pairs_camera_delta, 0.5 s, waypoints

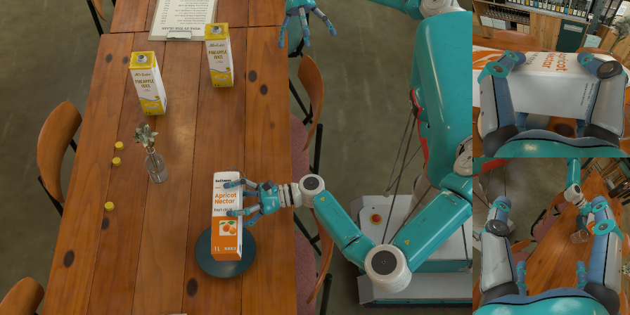R 194 -329 1664, 21 98 -4, -97 21 12, 126, tips 0 -73 123, 72 0 123, 0 72 123, -72 0 123. L -12 124 1591, -98 17 9, -19 -93 -32, 96, tips 0 53 123, 53 0 123, 0 -56 123, -54 0 123. Camera 1510, -8 -57 -82

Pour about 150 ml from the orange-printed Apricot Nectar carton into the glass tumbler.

R: position x=+1 y=+0 z=+0 rotation rx=+0.0 ry=-0.1 rz=+0.1 | L: position x=+0 y=-4 z=-5 rotation rx=-3.8 ry=-0.2 rz=+0.5 grip=-14 thumb thumb_x=+0 thumb_y=-31 thumb_z=-5 index index_x=-44 index_y=+0 index_z=-11 middle middle_x=+0 middle_y=+46 middle_z=-10 ring ring_x=+45 ring_y=+0 ring_z=-11
